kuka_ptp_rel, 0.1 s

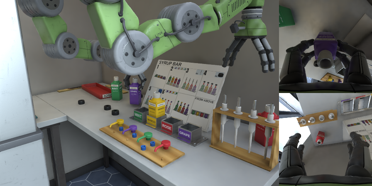R joints 12 18 82 18 105 165 11, 569 -303 1101, 0 0 -100, 16 99 0, 126, tips 18 -74 147, 18 74 147, -18 74 147, -18 -74 147. L joints 15 21 46 33 137 124 -119, 600 340 909, 0 0 -100, 50 -87 0, 53, tips 18 34 147, 18 -35 147, -18 -34 146, -18 34 146. Torso joints 749. Base. Camera -190 -641 1220, 62 74 -27, 76 -65 -3

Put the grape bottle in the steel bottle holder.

L: PTP_REL {A1 -0.46, A2 -0.69, A3 3.88, A4 -0.79, A5 -2.58, A6 4.00, A7 -2.64}
L: GRIP(35.2)
L: SET_thumb({thumb_x 0.0, thumb_y -10.7, thumb_z -4.2})
L: SET_index({index_x 0.0, index_y 15.0, index_z -6.7})
L: SET_middle({middle_x 0.0, middle_y 14.7, middle_z -6.4})
L: SET_ring({ring_x 0.0, ring_y -14.7, ring_z -6.4})
